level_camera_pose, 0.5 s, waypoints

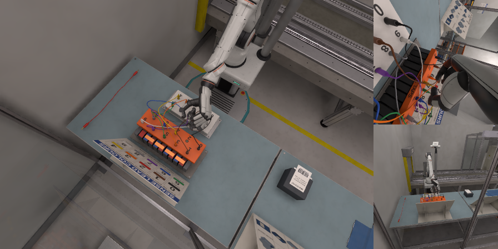R 35 927 357, -80 46 -38, 48 11 -87, 13, tips 24 43 155, 25 91 157, 9 62 105, -14 57 93, -30 55 85. Base. Camera 1113, 5 94 35, 100 -5 0
R509732339420546462548511413013t500500500i500500500m500500500r500500500l500500500 B500500500

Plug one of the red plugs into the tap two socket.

R503714341417543464541503409013r500500499
